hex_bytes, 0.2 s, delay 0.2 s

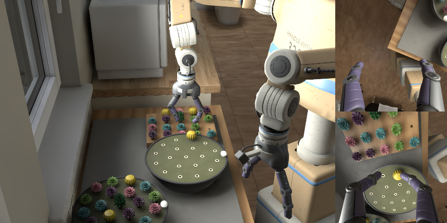R 48 825 1288, 0 100 -1, 97 0 -22, 43, tips 0 -30 146, 0 29 147. L 208 683 756, 0 100 0, -47 0 88, 126, tips 0 75 146, 0 -74 147. Base. Camera 982, -1 53 85, 100 2 0

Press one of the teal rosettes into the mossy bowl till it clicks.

91068B8097FF8049B8A828008008008008008008008097FE800800800000800800800800800800800800800
